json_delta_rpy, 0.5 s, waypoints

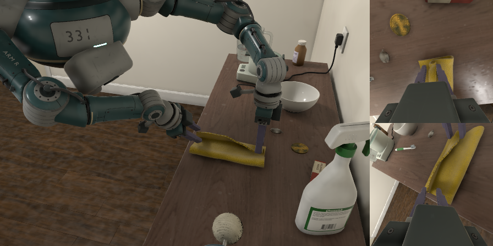R 178 256 842, -19 68 -71, 77 -35 -53, 26. L 300 387 833, 0 0 -100, 66 -75 0, 26. Camera 818 -139 1386, -72 40 -56, 49 87 0

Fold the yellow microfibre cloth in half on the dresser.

{"right": {"position": {"x": 0.5, "y": 0.8, "z": 49.1}, "rotation": {"roll": 0.6, "pitch": 0.6, "yaw": 0.0}, "grip": 0.99}, "left": {"position": {"x": -2.4, "y": 6.3, "z": 48.7}, "rotation": {"roll": -0.5, "pitch": 0.1, "yaw": -0.1}, "grip": 0.99}}
